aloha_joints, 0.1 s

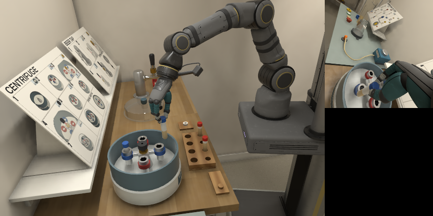R joints -19 19 18 86 11 43 -29, 457 332 218, 0 0 -100, 54 84 -1, 7, tips 13 25 104, 13 51 106, 6 38 53. Torso joints 529. Base. Camera 339 905 563, 17 -87 -47, -99 -15 -9
[-0.336, 0.329, 0.317, 1.496, 0.196, 0.744, -0.500, 0.09, 0.013, 0.025, 0.104, 0.013, 0.051, 0.106, 0.006, 0.038, 0.053, 0.529, 0.000, 0.000, 0.000]

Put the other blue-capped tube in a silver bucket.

[-0.368, 0.396, 0.308, 1.416, 0.162, 0.747, -0.470, 0.00, 0.014, 0.035, 0.101, 0.015, 0.041, 0.103, 0.006, 0.038, 0.053, 0.529, 0.000, 0.000, 0.000]
